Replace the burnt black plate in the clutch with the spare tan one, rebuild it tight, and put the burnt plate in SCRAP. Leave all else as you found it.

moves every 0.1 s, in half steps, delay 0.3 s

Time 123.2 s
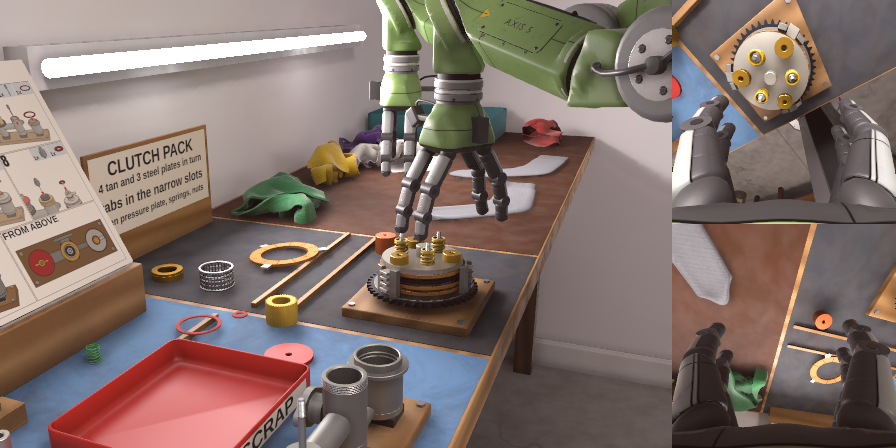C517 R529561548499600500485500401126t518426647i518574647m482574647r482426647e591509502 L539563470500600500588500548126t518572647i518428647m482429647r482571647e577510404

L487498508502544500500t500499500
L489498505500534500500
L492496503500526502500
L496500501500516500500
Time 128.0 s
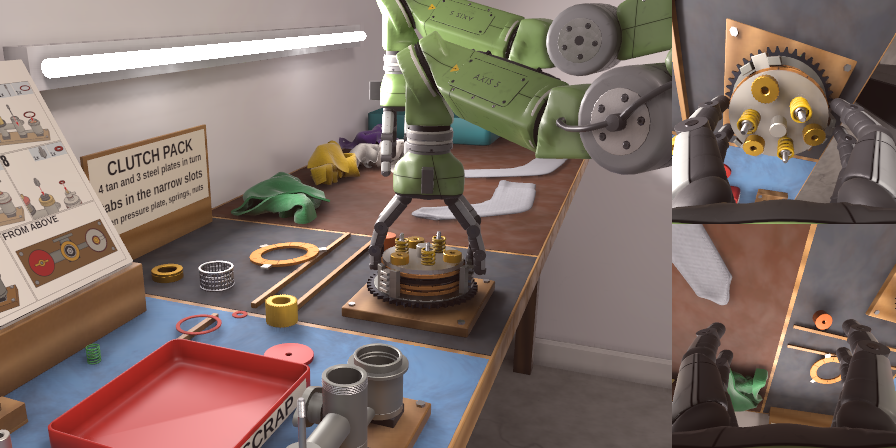C517 R529561548499600500485500401126t518426647i518574647m482574647r482426647e591509502 L532579474500600500598500482112t518559647i518431647m482432646r482571647e573523409

hold
Lt500504501i500502501m500503501r500498501
Lt500494502i500515503m500517503r500484504
Lt500484502i500529504m500530504r500471505
Lt500479500i500534502m500537502r500464504
Lt500483500i500533502r500464504
Lr500463504
hold
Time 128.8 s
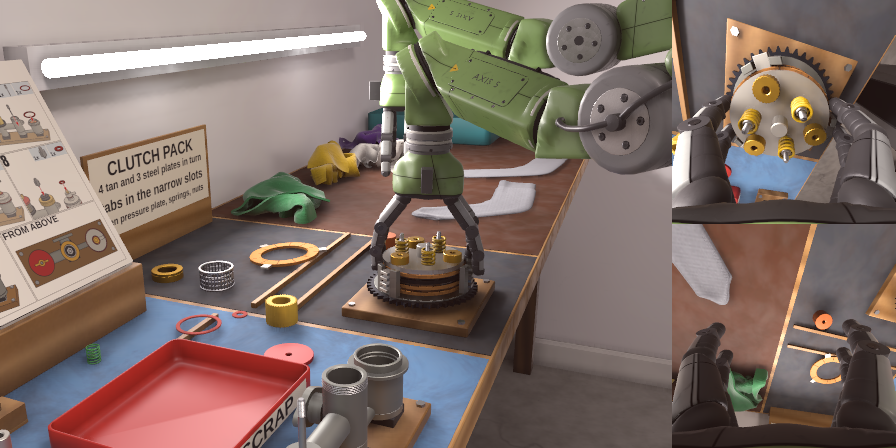C517 R529561548499600500485500401126t518426647i518574647m482574647r482426647e591509502 L532579474500600500598500483104t518556648i518436648m482436647r482569648e573523409

hold
L502482498
L502464498
L502448498
R503498494 L502442498
R501498480 L499438494
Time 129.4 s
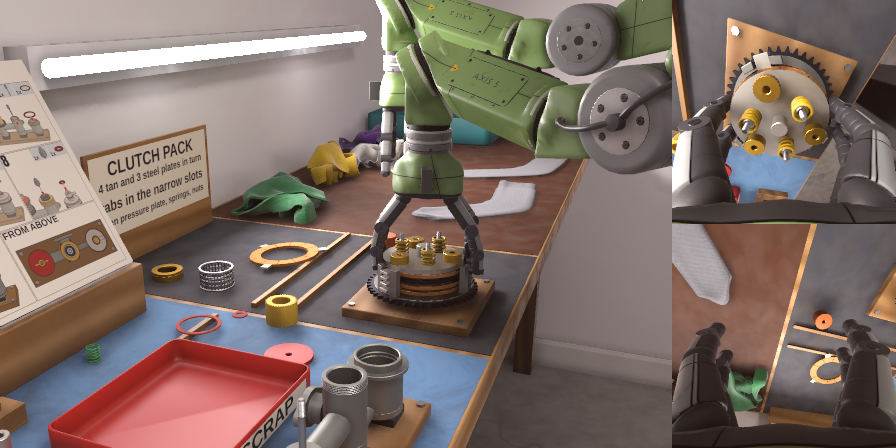C517 R529561548499600500485500401126t518426647i518574647m482574647r482426647e591509502 L532579474500600500599500483102t519555648i518437648m482436647r482568648e573522409

R498498459 L490444486
R495498435500498500500 L473462466
R492498414 L456482441
R491498392 L439492420
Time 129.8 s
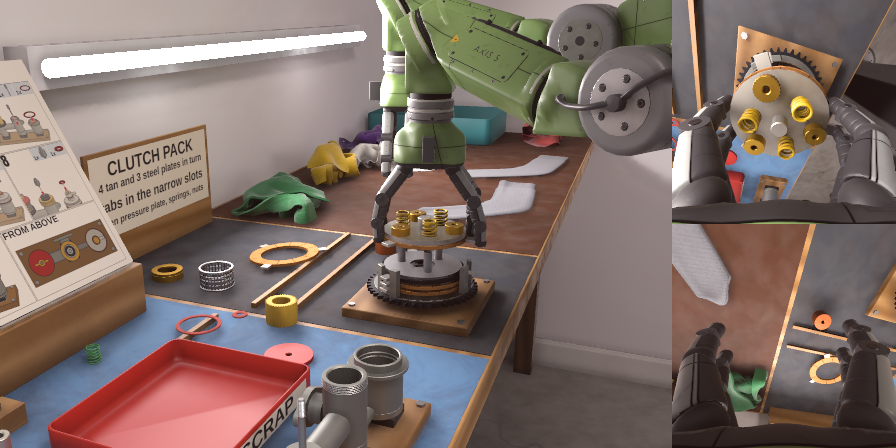C517 R529561546499600500485500401126t518426647i518574647m482574647r482426647e592509502 L532568474500600500598500482102t519555648i518437648m482437647r482568648e573518410

R489498377 L426498407
R490498369 L421498400500500502500
R491500367 L420498398
R496500372 L420498398
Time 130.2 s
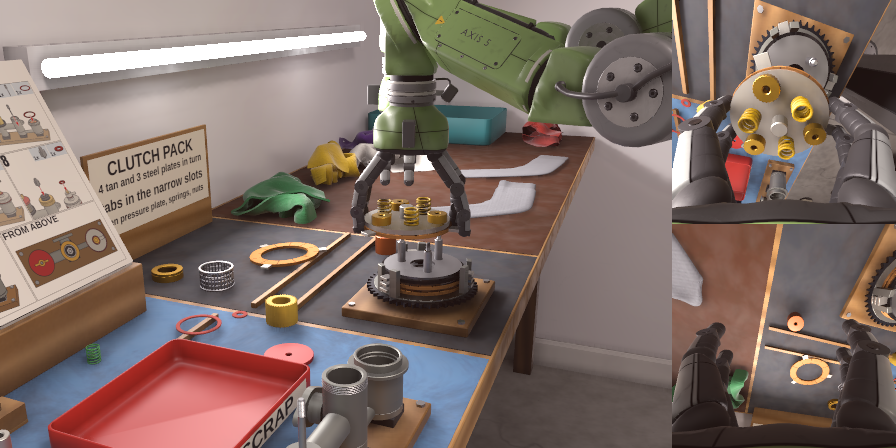C517 R527561530500600500486500401126t518426647i518574647m482574647r482426647e596511496 L523563463501600500598499482102t519555648i518437648m482437647r482568648e572516406

R503500379 L418496397
R513500393 L417496399
R520500404 L418496397
R524500421 L418496397
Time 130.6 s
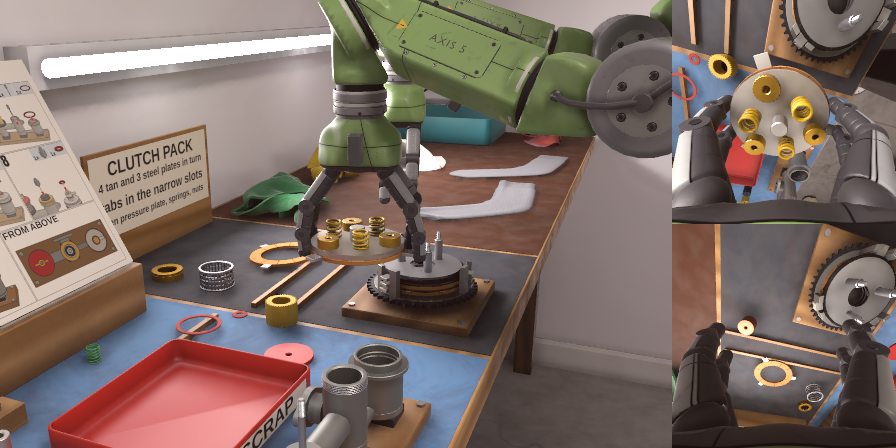C517 R526560500499600501486501401126t518426647i518574647m482574647r482426647e601514489 L504563440501600501598499482102t519555648i518437648m482437647r482568648e568517402

R523500437 L418496397
R516506456 L419496402
R512512471 L423496404
R508510487 L430496413
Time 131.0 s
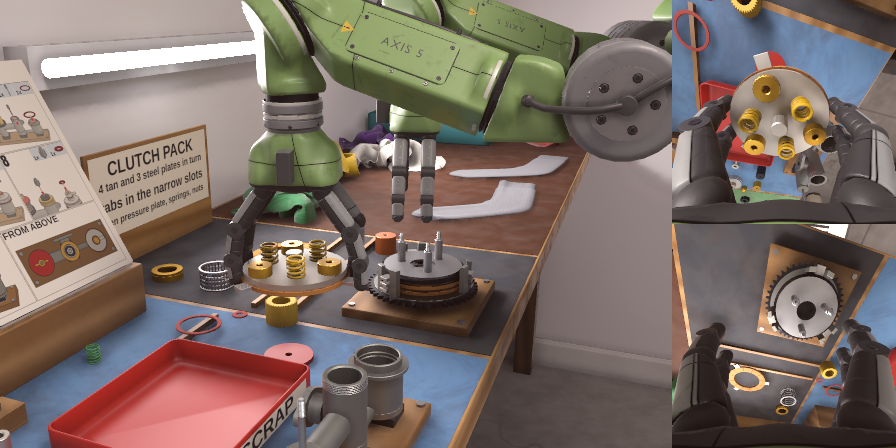C517 R529561481499600501486501401126t518426647i518574647m482574647r482426647e605515488 L487563418501600501598499482102t519555648i518437648m482437647r482568648e558516399

R505506497 L436494422
Re492512501 L447494436e444514480
L455494445
L464494456i501532502m501534502r501464504
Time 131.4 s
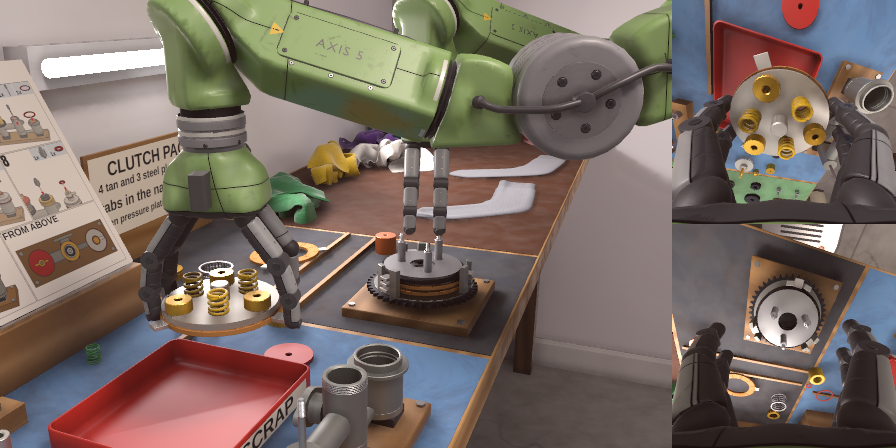C517 R531562476499600500486500401126t518426647i518574647m482574647r482426647e606517488 L473564401501600501598499482102t519555648i518437648m482437647r482568648e548515396

L472494468
L486494482i501532502m501534502r501463504
Li501532502m501534502r501464504
Li501532502m501533502r501464504
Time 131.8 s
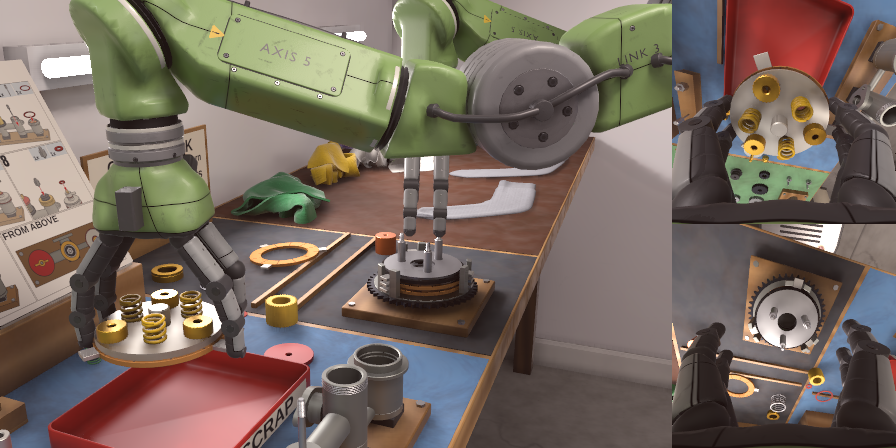C517 R531563476499600500486500401126t518426647i518574647m482574647r482426647e606518488 L463563388501600501598499482102t519555648i518437648m482437647r482568648e538516391

L504496503i501532502m501533502r501464504
Lt499483500i501532502m501533502r501464504
Li501532502m501533502r501464504
R502500502 L504496503i501532502m501533502r501464504
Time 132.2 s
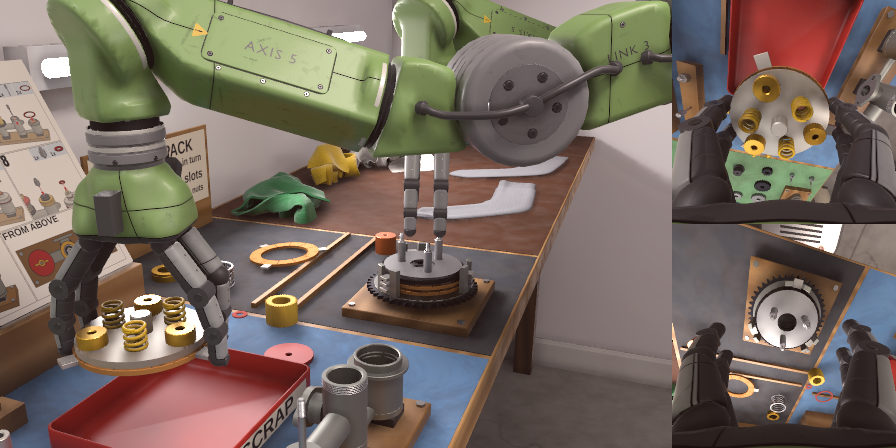C517 R531563476500600500486500401126t518426647i518574647m482574647r482426647e606518488 L461563386500600500598500482102t519555648i518437648m482437648r482569648e536515391

L503494505i501532502m501533502r501464504
R504498503 Li501532502m501533502r501464504
R504498503 Li502532502m501533502r502464504
Li502532502m502533502r502464504
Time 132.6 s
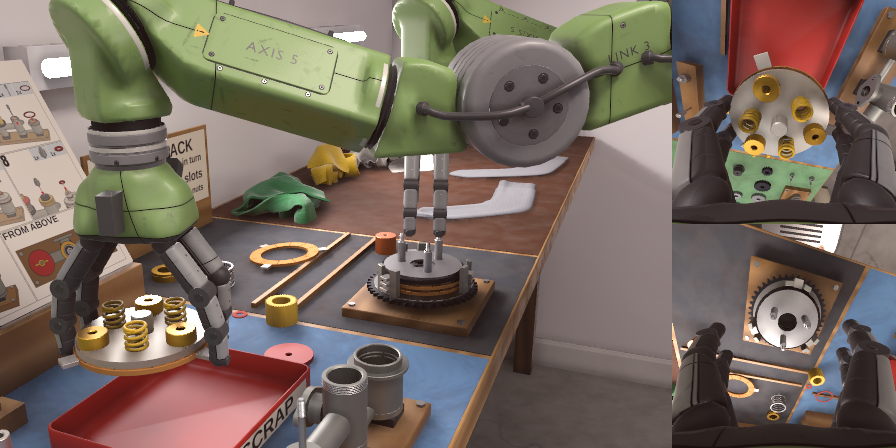C517 R531563476500600500486500401126t518426647i518574647m482574647r482426647e606518488 L461564386500600500598500482102t519555648i518437648m482437648r482568648e537515391

Li502532502m502533502r502464504
R502508500 Li502532502m502533502r502464504
R498526500 Li502532502m502533502r502464504
R498542500 Li502532502m502533502r502464504
R500554500 Li502532502m502533502r502464504
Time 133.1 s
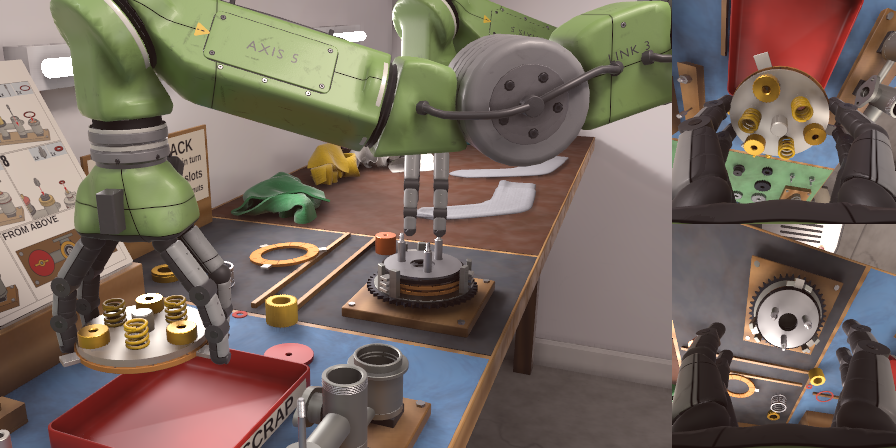C517 R531563476500600500486500401126t518426647i518574647m482574647r482426647e606517488 L461563386500600500598500482102t519555648i518437648m482437648r482568648e537515391

R502556500 Li502532502m502533502r502464504
R504550501 Li502532502m502533502r502464504
R504540501 Li502532502m502533502r502464504
R502530500 Li502532502m502533502r502463504
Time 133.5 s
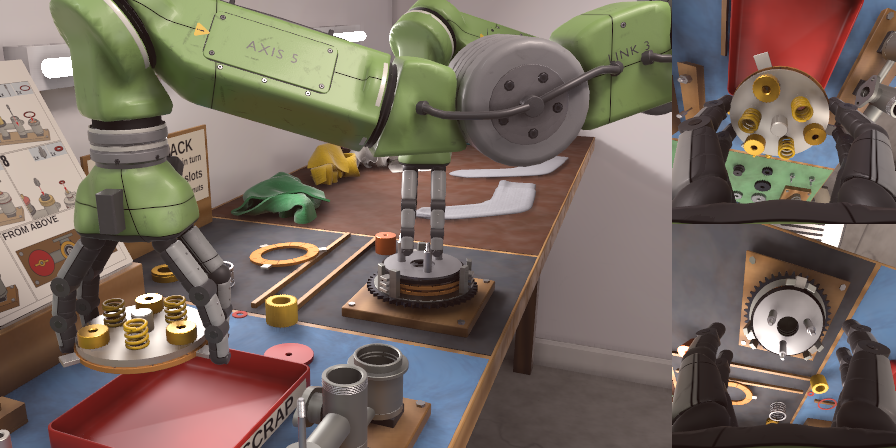C517 R530571476500600500486500401126t518426647i518574647m482574647r482426647e606521488 L461563386500600500598500482102t519555648i518437648m482437648r482568648e537515391

R502518502 Li502532502m502533502r502463504
R504508503 Li502532502m502533502r502464504
Li502532502m502533502r502464504
Li502532502m502533502r502464504
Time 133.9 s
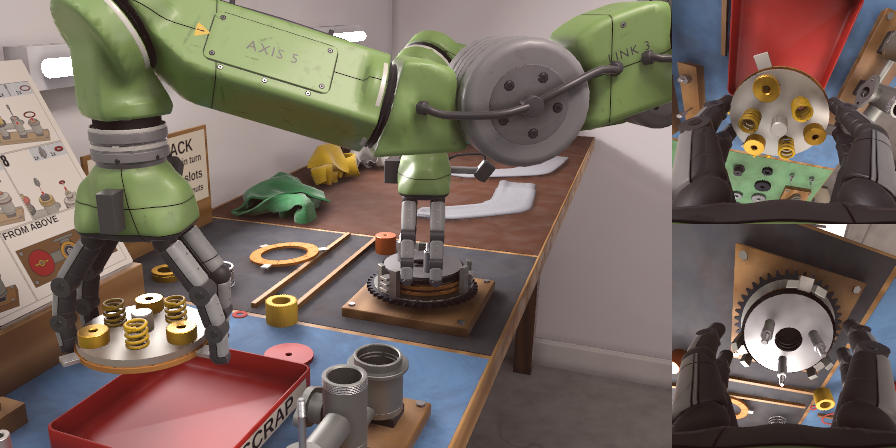C517 R530580476500600500486500401126t518426647i518574647m482574647r482426647e607525488 L461563386500600500598500482102t519555648i518437648m482437648r482568648e537515391

Rt500505500i500495500m500495500r500505500 Li502532502m502533502r502463504
R502498500 Li502532502m502533502r502463504
Rt500504500i500496500m500496500r500504500 Li502532502m502533502r502464504
Rt500503500i500496500m500496500r500504500 Li502532502m502533502r502464504
Rt500503500i500496500m500496500r500505500 Li502532502m502533502r502464504
Rt500503500i500496500m500499500r500499500 Lt498483500i502532502m502533502r502463504
Rt500503500i500501500m500501500r500499500 Li502532502m502533502r502463504
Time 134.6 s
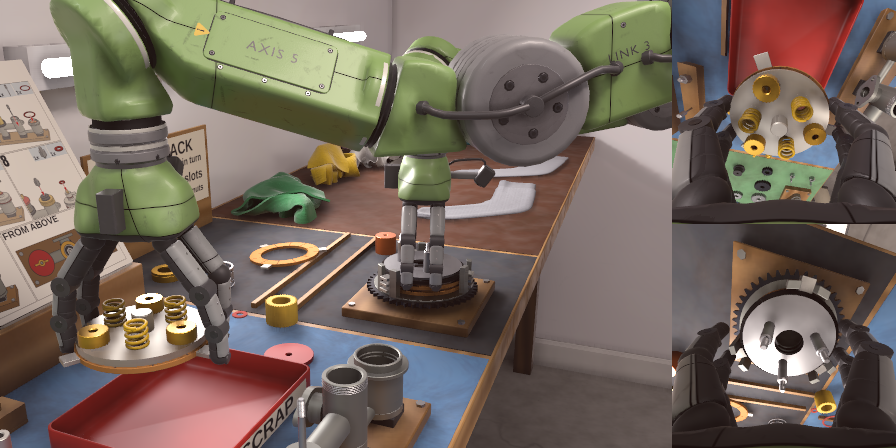C517 R530581476500600500486500401121t518431647i518568647m482568647r482431647e607526488 L461563386500600500598500482102t519555648i518437648m482437648r482568648e537515391

Rt500503500 Li502532502m502533502r502464504
Lt499483500i502532502m502533502r502464504
Rt500502500 Li502532502m502533502r502464504
Rt500502500 Li502532502m502533502r502464504
Li502532502m502533502r502464504
Li502532502m502533502r502464504
Li502532502m502533502r502464504
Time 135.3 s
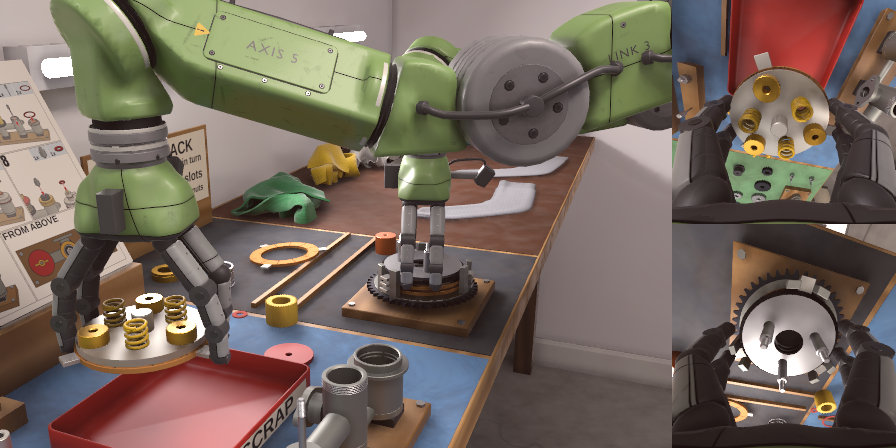C517 R530581476500600500486500401113t518439647i518568647m482568647r482430646e607526488 L461563386500600500598500482102t518555648i518437648m482437648r482568648e537515391

Li502532502m502533502r502464504
Rt500497500i500498501m500498501r500503501 Li502532502m502533502r502464504
Rt500502501i500490502m500490502r500511503 Li502532502m502533502r502464504
Rt500510501i500480503m500479503r500522504 Li502532502m502533502r502464504
Rt500519502i500469503m500469503r500533504 Li502532502m502533502r502464504
Ri500470503m500470503r500533504 Li502532502m502533502r502464504
Ri500470503m500470503r500534504 Li502532502m502533502r502464504
Li502532502m502533502r502464504
R504500503500500500500i500471502 Li502532502m502533502r502464504
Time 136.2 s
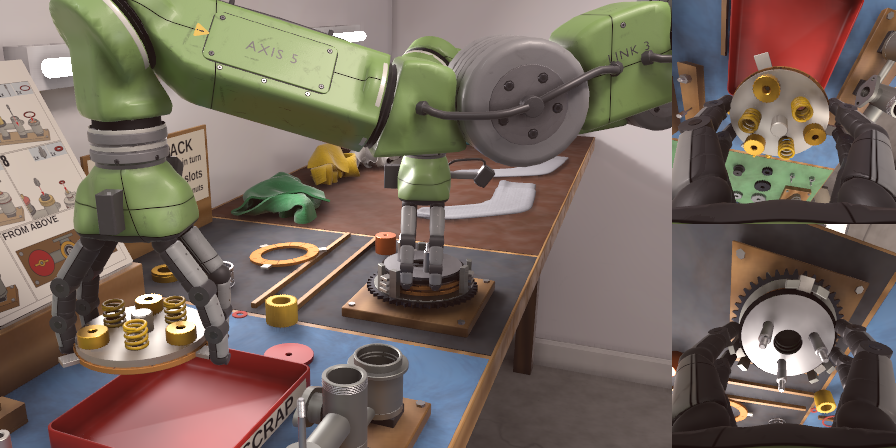C517 R530581476500600500486500401104t519444648i518564648m482563648r482432647e607526488 L461563386500600500598500482102t518555648i518437648m482437648r482568648e537515391

Rm500471502 Li502532502m502533502r502464504
Li502531502m502533502r502464504
Li502531502m502533502r502464504
Li502532502m502533502r502464504
R504490503 Li502532502m502533502r502463504
R504476503 Li502531502m502533502r502463504
R504458503 Li502531502m502533502r502463504
R504446503 Li502532502m502533502r502463504
R504442503 Li502532502m502533502r502463504
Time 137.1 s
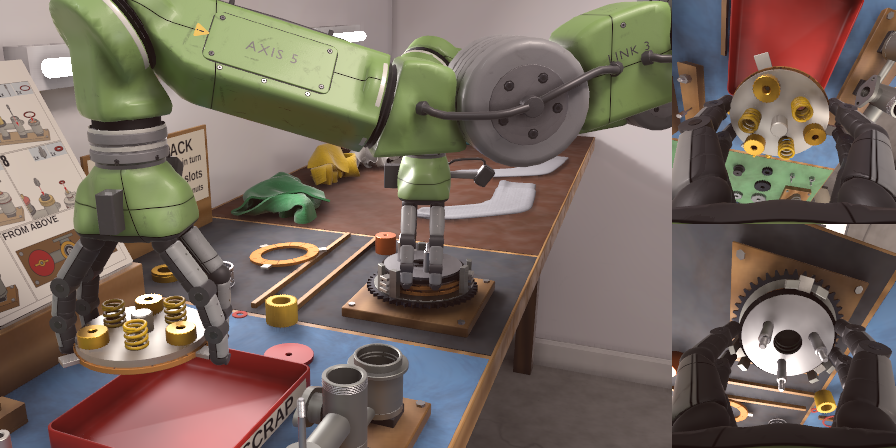C517 R530581476500600500485500401104t519444648i518563648m482563648r482432647e607526488 L461563386500600500598500482102t518555648i518437648m482437648r482568648e537515391

R502442500 Li502531502m502533502r502463504
R498450488 Li502531502m502533502r502463504
R489462466500496500500 Li502531502m502533502r502463504
R480478441500492500500 Li502532502m502533502r502463504
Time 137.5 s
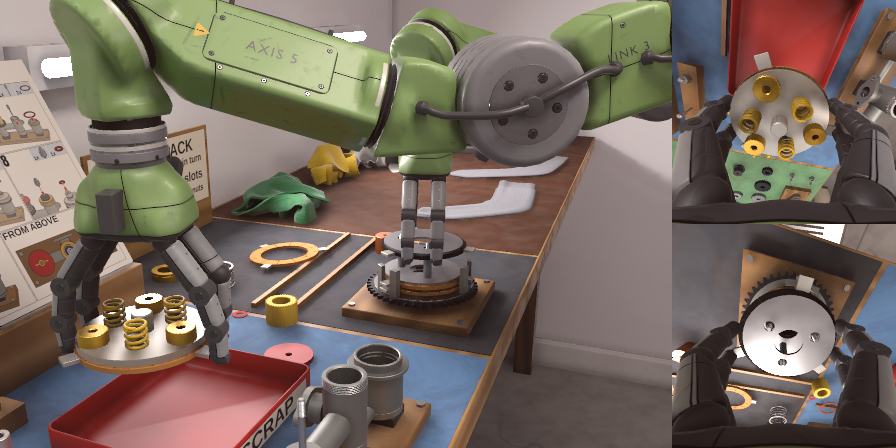C517 R531571476499600500486500401104t519444648i518563648m482563648r482432647e606522488 L461563386500600500598500482102t518555648i518437648m482437648r482568648e537515391

R471490417500490500500 Li502532502m502533502r502463504
R466496400498488500500 Li502531502m502532502r502463504
R461496389498488500500 Li502531502m502532502r502463504
R462506387498488500500 Li502531502m502532502r502463504
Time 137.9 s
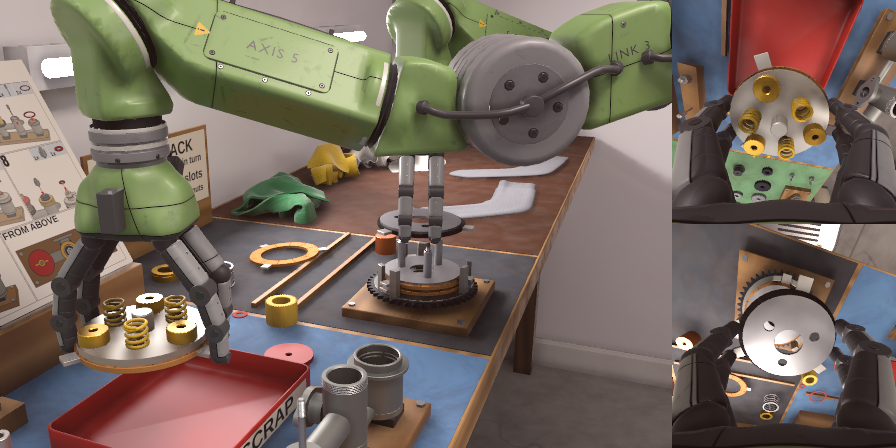C517 R528563469500600500488500401104t519444648i518563648m482563648r482432647e602519487 L461563386500600500598500482102t518555648i518437648m482437647r482568648e537515391

R463522390498488502500 Li502531502m502532502r502463504
R471546409498488502500 Li502531502m502532502r502463504
R481568439498492502500 Li502531502m502532502r502463504
R492580471 Li502531502m502532502r502463504
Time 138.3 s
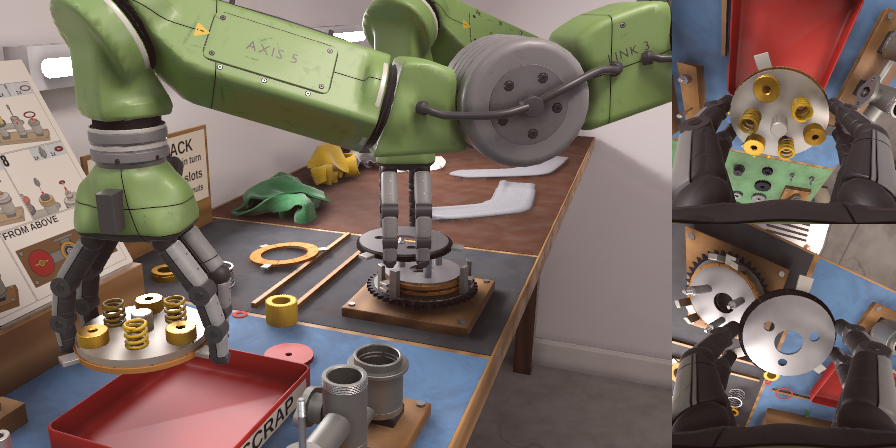C517 R520564447501600501497501400104t519444648i518563648m482563648r482432647e588519478 L461563386500600500598500482102t518555648i518437648m482437647r482568648e537515391

R499578492 Li502531502m502532502r502463504
R502570500 Li502531502m502532502r502463504
R502558502 Li502531502m502532502r502463504
R502544502 Li502531502m502532502r502463504
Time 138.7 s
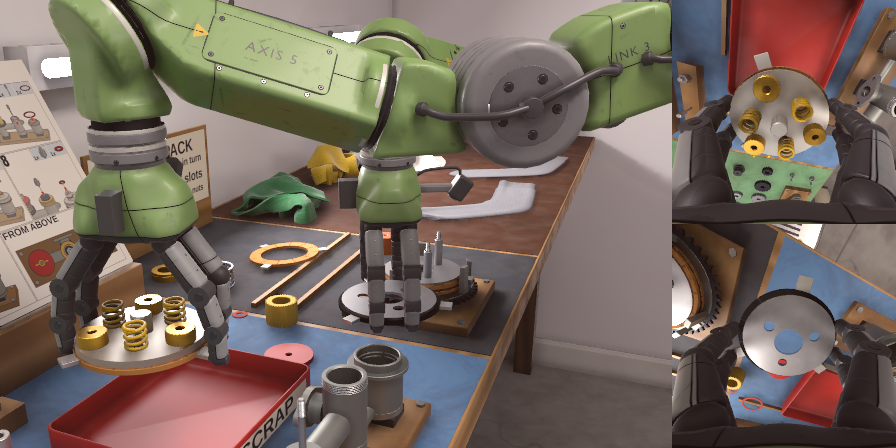C517 R515577433501600501503501400104t519444648i518563648m482563648r482432647e581523472 L461563386500600500598500482102t518555648i518437648m482437647r482568648e537515391

R502532502i501471502m501472502r501535503 Li502531502m501532502r502463504
R504518503 Lt500483500i502531502m501532502r502463504
R504506503 Li501531502m501532502r501463504
Li501531502m501532502r501463504
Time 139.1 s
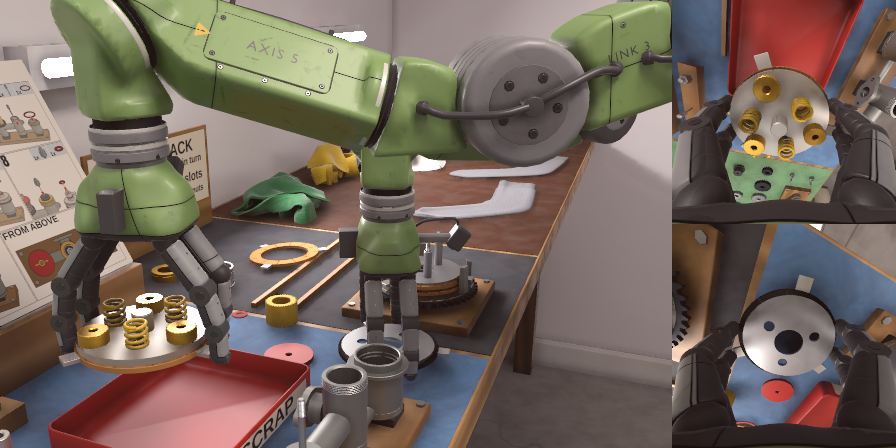C517 R515590432500600500503500400104t519444648i518563648m482563648r482432647e582527472 L461563386500600500598500482102t518555648i518437648m482437647r482568648e537515391

Li501532502m501532502r501463504
Li502532502m501532502r502463504
R504502503t500507500i500486502m500486502r500517503 Li502531502m501532502r502463504
Rt501500500i500500501m500500501r500500501 Li502531502m502532502r502463504
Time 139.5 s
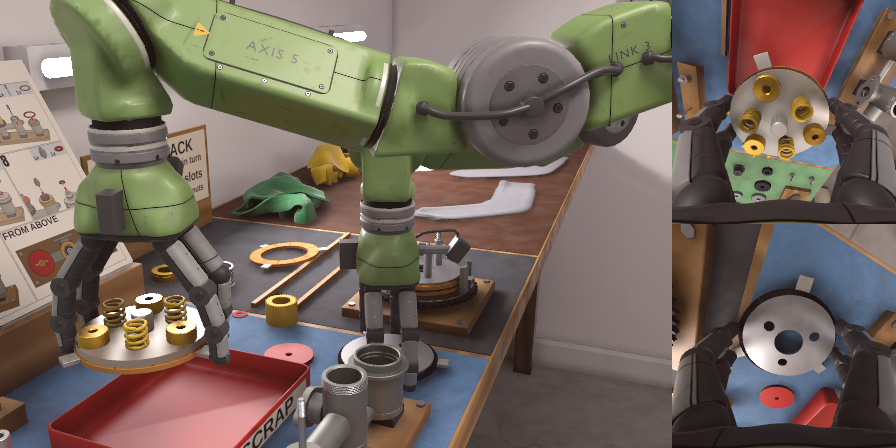C517 R515592432500600500502500400104t519444648i518563648m482563648r482432647e582528472 L461563386500600500598500482102t519555648i518437648m482437648r482568648e537515391

Rt500499500i500501500m500501500r500499500 Li502531502m502532502r502463504
Rt500498500i500501500m500501500r500499500 Li502531502m502532502r502463504
Ri500501500m500501500r500498500 Li502531502m502532502r502463504
Rt500497500i500503500m500502500r500497500 Li502531502m502532502r502463504
Rt500486500i500507500m500507500r500497500 Li502531502m502532502r502463504
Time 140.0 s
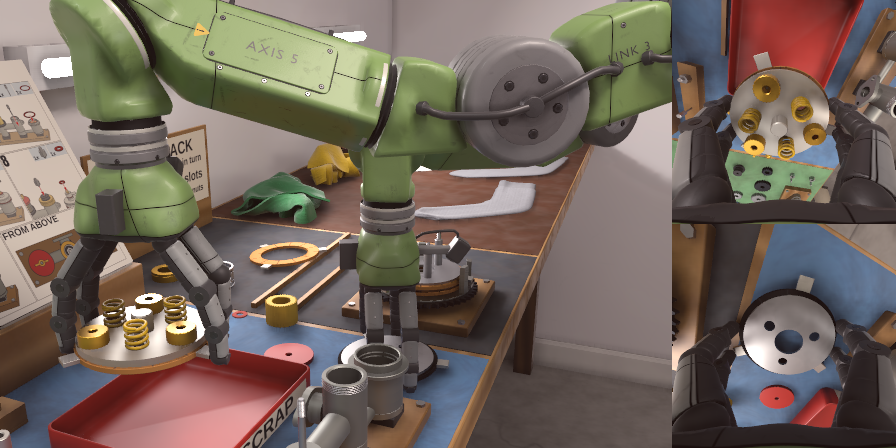C517 R515592432500600500502500400107t519442648i518565648m482565648r482430647e582528472 L461563386500600500598500482102t519555648i518437648m482437647r482568648e537515391

Rt499483498i500506499m500507499 Li502531502m502532502r502463504
Rt499484496i500504499 Li502531502m502532502r502463504
Rt499491496i500503499m500503499 Li502531502m502532502r502463504
R502490500t500499499 Li502531502m502532502r502463504
R502474500t500504501 Li502531502m502532502r502463504
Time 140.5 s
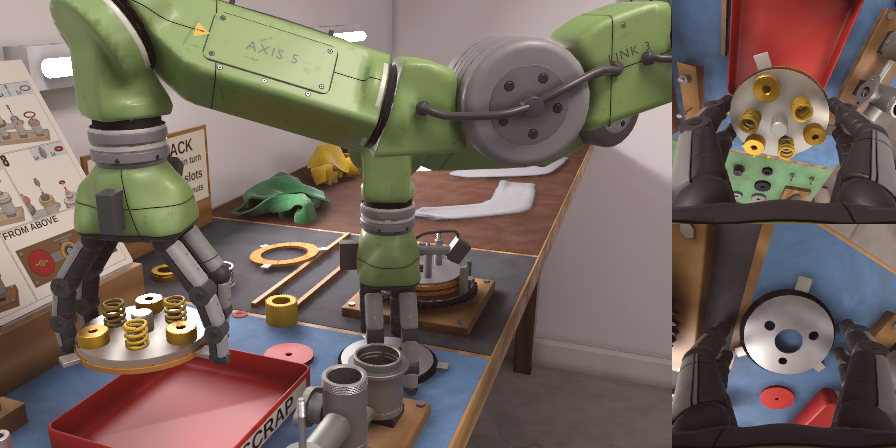C517 R515593433500600500502500400126t519427647i518572647m482572647r482426646e582528472 L461563386500600500598500482102t519555648i518437648m482437647r482568648e537515391

R502452500t500504502 Li502531502m502532502r502463504
R502430500e496472497 Lt499483500i502531502m502532502r502463504
R501410508t500501501 Li502531502m502532502r502463504e494504499
R497396520500502500500 Li502531502m502532502r502463504
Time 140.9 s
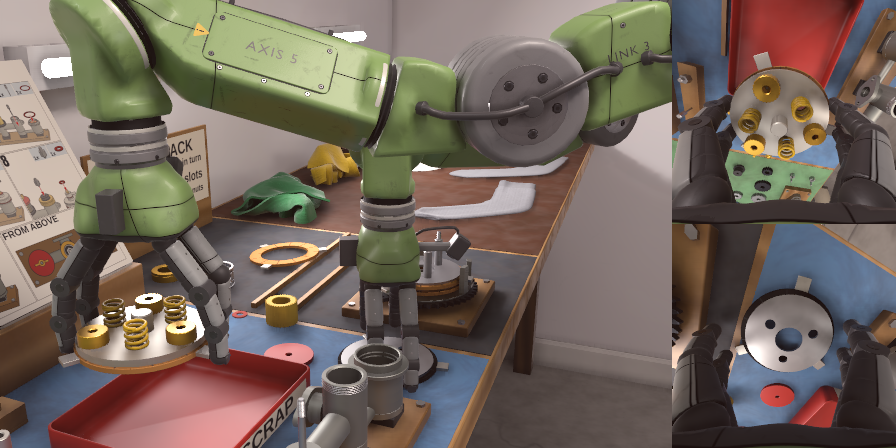C517 R515591433500600500502500400126t518423645i518574647m482574647r482426646e582528472 L461563386500600500598500482102t519555648i518437648m482437647r482568648e537515391

R489406547500506500500t500506500i500494500m500494500r500506500 Li502531502m502532502r502463504
R476428579500510500500t500511500i500488500m500488500r500511500 Li502531502m502532502r502463504
R471460607502512498500t500511500i500488500m500488500r500512500 Li502531502m502532502r502463504
R465484620502514498500t500509500i500489500m500489500r500511500 Li502531502m502532502r502463504
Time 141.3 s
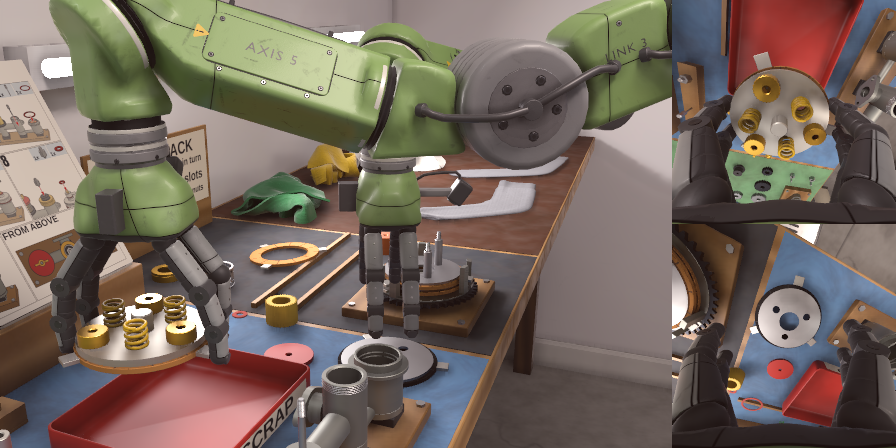C517 R515573434499600499502499400126t518426647i518574647m482574647r482426646e582522472 L461563386500600500598500483102t519555648i518437648m482437647r482568648e536516391

R464496624502516498500t500506500i500489500m500489500r500511500 Li502531502m502532502r502463504
R464498624502516500500t500505500i500489500m500489500r500511500 Li502531502m502532502r502463504
R464498622502516500500t500505500i500489500m500489500r500511500 Li502531502m502532502r502463504
R466500622502514500500t500507500i500489500m500489500r500511500 Li502531502m502532502r502463504
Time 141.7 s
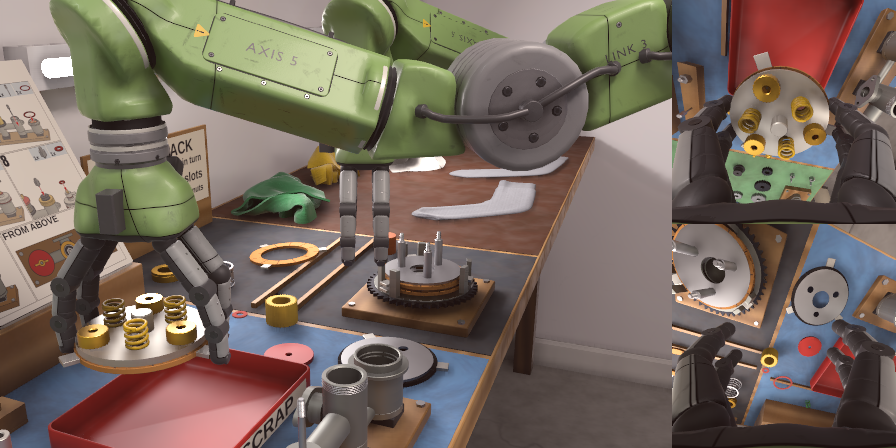C517 R507563457500600499493499400103t518440647i518559647m482559647r482441647e579518480 L461563386500600500598500482102t519555648i518437648m482437647r482568648e536516391

R466500622502514500500t500508500i500489500m500489500r500511500 Li502531502m502532502r502463504
R466498622500516502500t500509500i500489500m500489500r500512500 Li502531502m502532502r502463504
R466498622500516502500t500509500i500488500m500488500r500512500 Li502531502m502532502r502463504
R466498622502514500500t500509500i500488500m500488500r500512500 Li502531502m502532502r502463504
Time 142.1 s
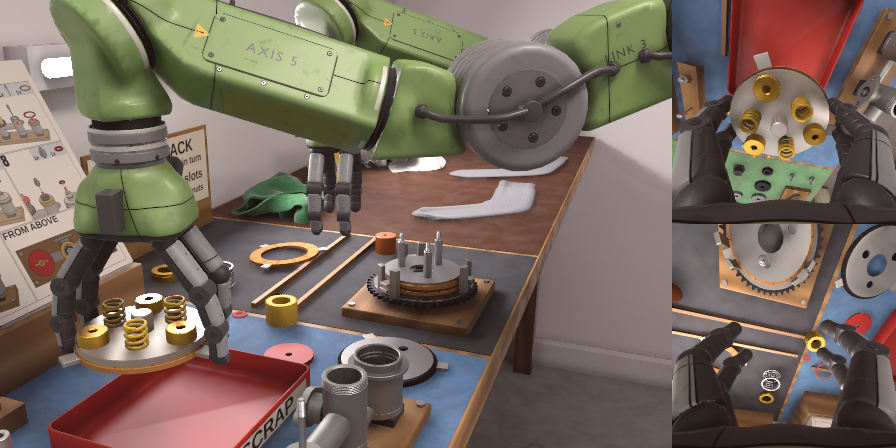C517 R500563479500600500483500401085t518446647i518547647m482547647r482453647e576517486 L461563386500600500598500482102t519555648i518437648m482437647r482568648e536516391

R467498618502514500500t500508500i500488500m500488500r500512500 Li502531502m502532502r502463504
R468498613502514502500t500510500i500494500m500494500r500505500 Li502531502m502532502r502463504
R471504601502514502500t500512500i500494500m500494500r500506500 Li502531502m502532502r502463504
R475512587502512500500t500513500i500496500m500496500 Li502531502m502532502r502463504
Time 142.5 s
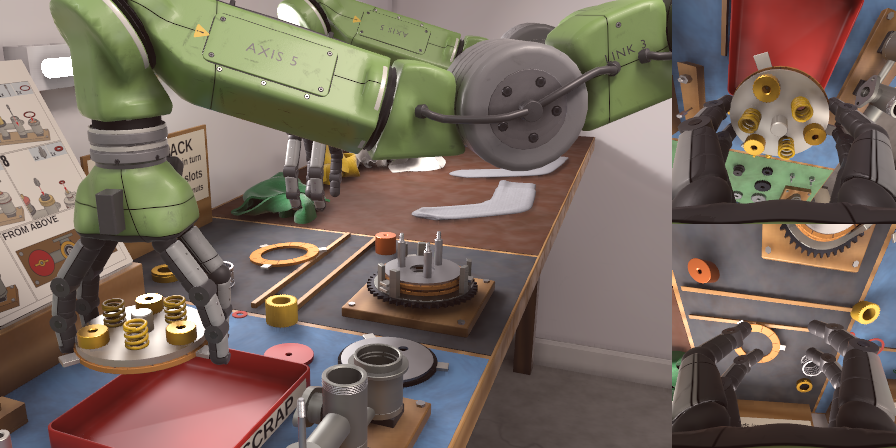C517 R493563504500600499472499404060t518458647i518533647m482533647r482467647e568515494 L461563386500600500598500482102t519555648i518437648m482437647r482568648e537516391

R482524566502508500500t500503499i500494499m500494499r500506499 Li502531502m502532502r502463504
R490538545502504502500t500508497i500486496m500486496r500514496 Li502531502m502532502r502463504
R495542523502504502500t500504499i500497499m500497499r500503499 Li502531502m502532502r502463504
R499536510t500510498i500492497m500492497r500508497 Li502531502m502532502r502463504
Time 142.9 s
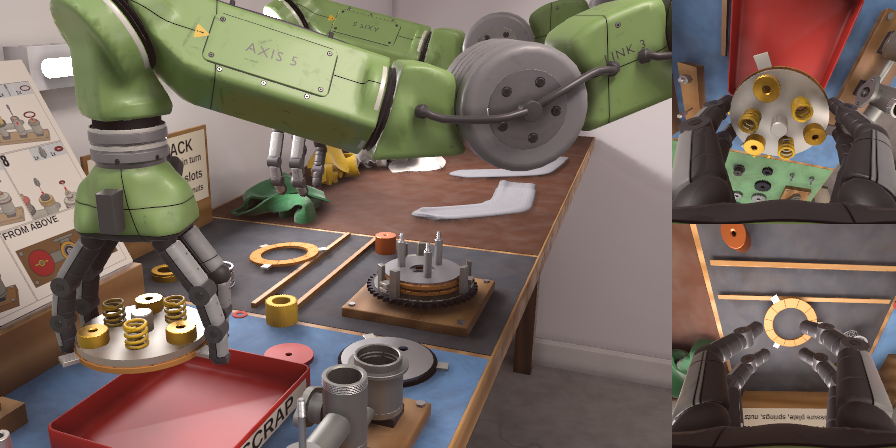C517 R486565525501600499463499407037t518472647i518525647m482525647r482475647e559511504 L461563386500600500598500482102t519555648i518437648m482437647r482568648e537516391

R502524502t500500501i500507502m500507502r500493502 Li502531502m502532502r502463504
R504514501 Li502531502m502532502r502463504
Li502531502m502532502r502463504
Li502531502m502532502r502463504
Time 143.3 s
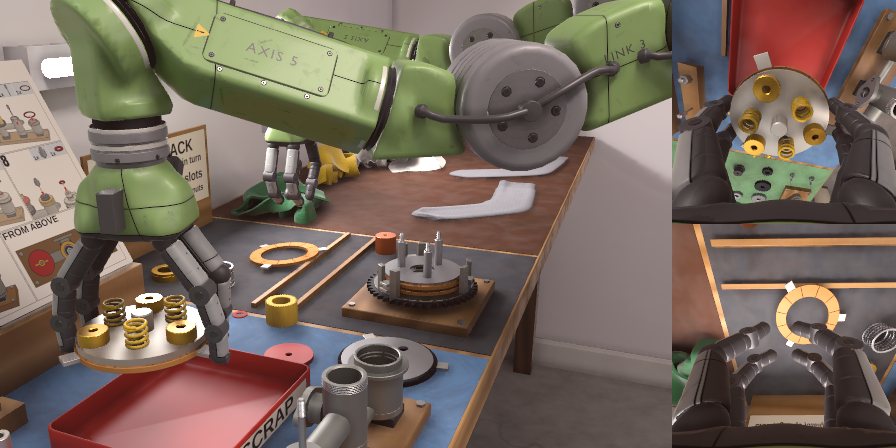C517 R484573532500600500461500408022t518479645i518516645m482516645r482484645e557512507 L461563387500600500598500482102t519555648i518437648m482437647r482568648e537516391

R502498498 Li502531502m502532502r502463504
Li502531502m502532502r502463504
Li502531502m502531502r502463504
Li502531502m502531502r502463504
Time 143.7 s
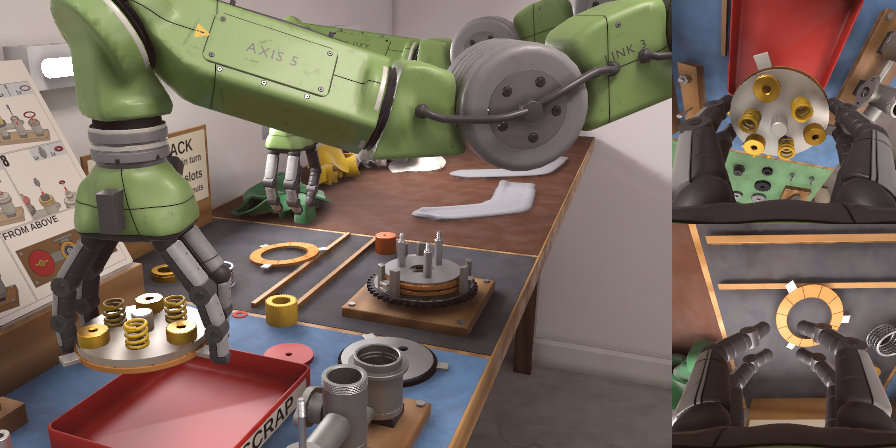C517 R484575532500600500461500408029t518477646i518523647m482523647r482477647e557513507 L461563386500600500598500482102t519555648i518437648m482437647r482568648e537516391

Li502531502m502531502r502463504
Li502531502m502531502r502462504
R504498499 Li502531502m502531502r502462504
Li502531502m502531502r502463504
Li502531502m502531502r503463504
Li503531502m502531502r503463504
R504500501 Li503531502m502531502r503462504
R502512500499500496500 Li503531502m502531502r503462504
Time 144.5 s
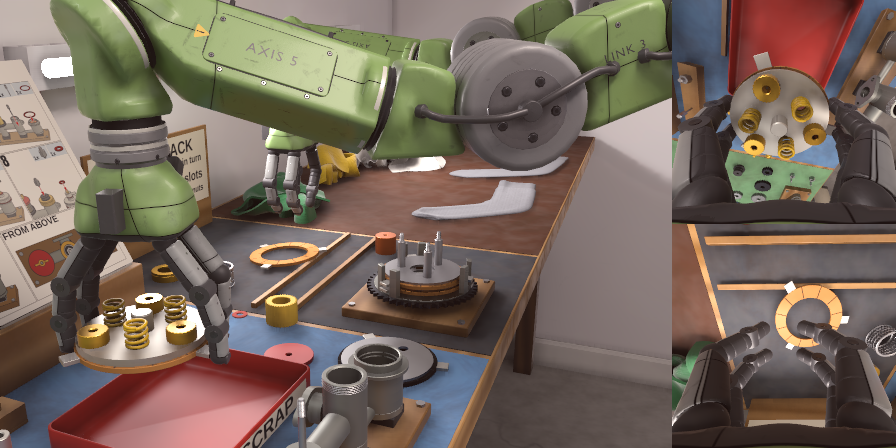C517 R484575532500600500461500408030t518477646i518523647m482523647r482477647e557513507 L461563386500600500598500482102t519555648i518437648m482437647r482568648e537516391

R502530500499500494500 Li503531502m503531502r503463504
R502544500497500492500 Li503531502m503531502r503463504
R502550500497500492500 Li503531502m503531502r503463504
R500546502499500492500 Li503531502m503531502r503462504
R502540500499500494500 Li503531502m503531502r503462504
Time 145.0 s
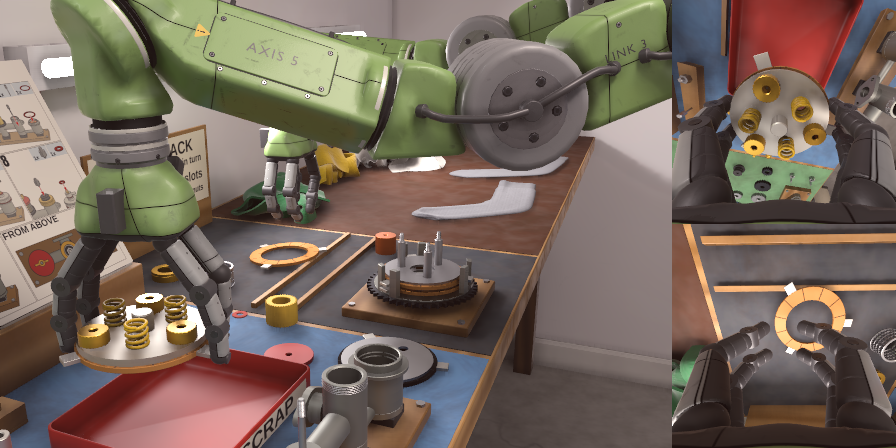C517 R484579532503600499461501408030t518477646i518523647m482523647r482477647e556512507 L461563386500600500598500482102t519555648i518437648m482437647r482568648e537516391

R502528500 Li503531502m503531502r503463504
R504520501 Li503531502m503531502r503463504
R504510501500500500500 Li503531502m503531502r503463504
Li503531502m503531502r503462504
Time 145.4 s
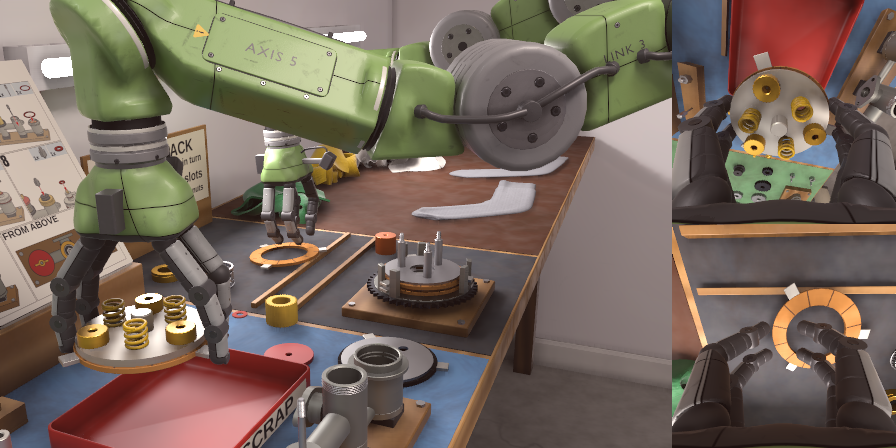C517 R483589532509600498461502408030t518477646i518523647m482523647r482477647e550510509 L461563386500600500598500482102t519555648i518437648m482437647r482568648e537516391

Li503531502m503531502r503462504
Lt498483500i503531502m503531502r503463504
Rt500502500i500497500m500497500r500503500 Li503531502m503531502r503463504
Rt500504500i500495500m500495500r500505500 Li503531502m503531502r503463504
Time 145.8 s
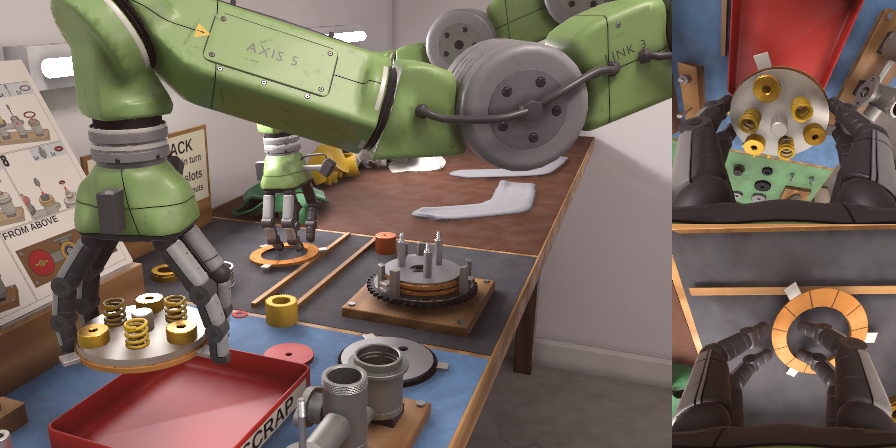C517 R483591532510600498461502408030t518477646i518523647m482523647r482477647e549510509 L461563386500600500598500482102t519555648i518437648m482437647r482568648e537516391

Rt500504500i500495500m500495500r500505500 Li503531502m503531502r503463504
Rt500504500i500495500m500495500r500505500 Li503531502m503531502r503463504
Rt500504500i500495500m500495500r500505500 Li503531502m503531502r503463504
Rt500504500i500495500m500495500r500505500 Li503531502m503531502r503463504
Rt500504500i500495500m500495500r500505500 Li503531502m503531502r503463504
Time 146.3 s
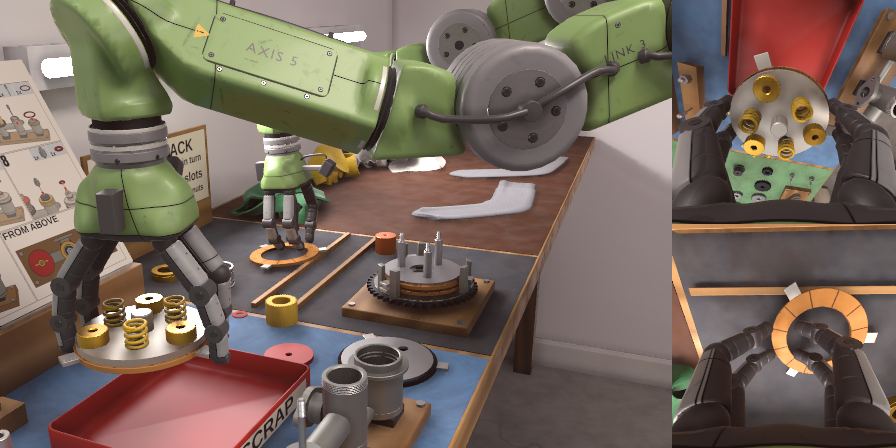C517 R483591532510600498461502408021t518481646i518518647m482518647r482482647e549510509 L461563386500600500598500482102t518555648i518437648m482436647r482568648e537516391

Rt500504500i500495500m500495500r500501500 Li503531502m503531502r503463504
Rt500504501i500495500m500500499 Li503531502m503531502r503463504
Rt500504500i500497499m500501499 Li503531502m503531502r503463504
Rt500501500i500498499m500498499r500502499 Li503531502m502531502r503463504
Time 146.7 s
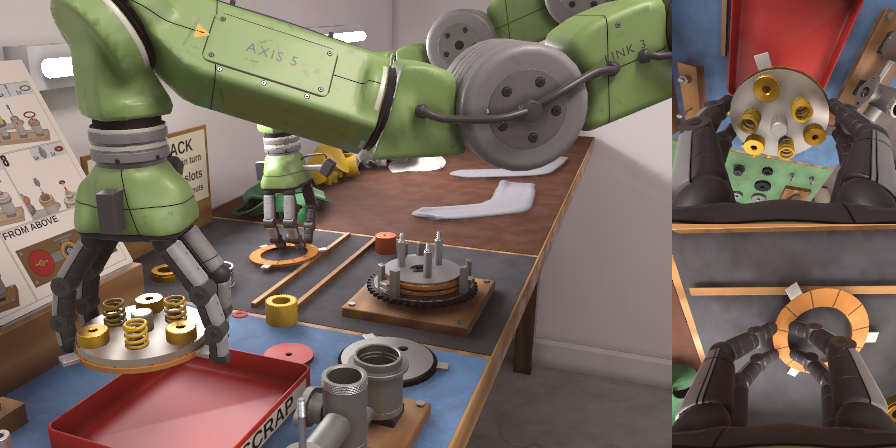C517 R483591532509600498461502408011t518486646i518513647m482514647r482486647e549510509 L461563386500600500598500482102t518555648i518437648m482436647r482568648e537516391

Rt500505497i500491496m500490497r500509496 Li502531502m502531502r503463504
Rt500510495i500483492m500483493r500516493 Li502531502m502531502r502463504
Rt500512494i500481491m500481492r500518492 Li502531502m502531502r502463504
Rt500510496i500484493m500484494r500516494 Li502531502m502531502r502463504
Li502531502m502531502r502463504
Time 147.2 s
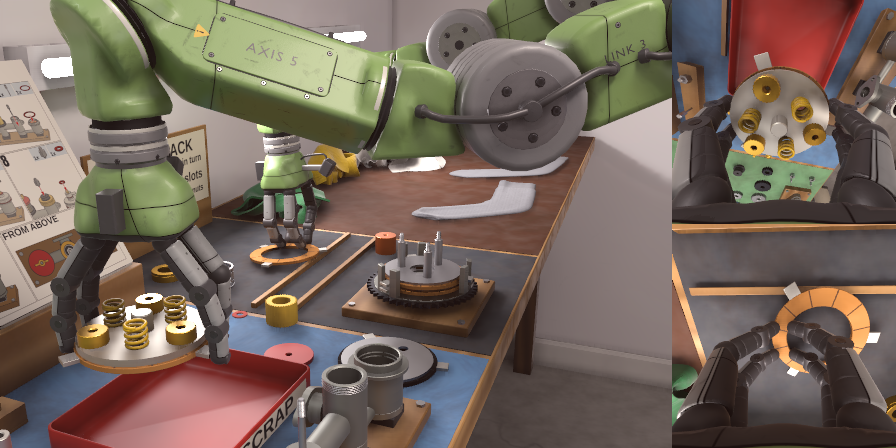C517 R483591532509600498461502408007t518488647i518511647m482513647r482486647e549510509 L461563386500600500598500482102t518555648i518437648m482436647r482568648e537516391

Li502531502m502531502r502463504
Li502531502m502531502r502462504
Li502531502m502531502r502462504
R504496501500500502500t500510495i500483492m500483493r500517493 Li502531502m502531502r502462504
R504482501503500510500i500484493m500484494r500516494 Li502531502m502531502r502463504
R506462499503500519500m500484493 Li502531502m502531502r502462504
R506436499504500515500t500509496 Lt500483501i502531502m502531502r502462504
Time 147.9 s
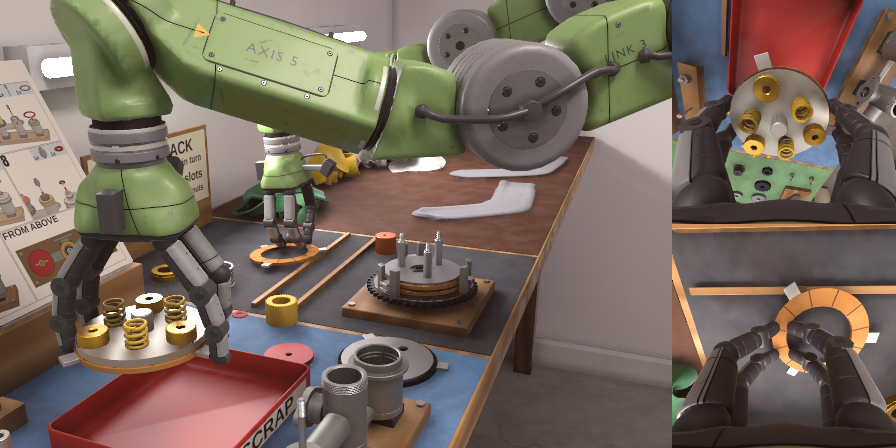C517 R483591532509600498461502408007t519488647i518511647m482513647r482486647e549510509 L461563386500600500598500482102t518555648i518437648m482436647r482568648e537516391

R508414497501502506500t500511495i500482491m500482491r500517492 Li502531502m502531502r502462504
R516398486500504500500t500512494i500480490m500480490r500519491 Li502531502m502531502r502462504
R533398470500510498500t500513494i500478489m500478489r500521490 Li502531502m502531502r502462504
R559424444500516498500 Li502531502m502531502r502462504
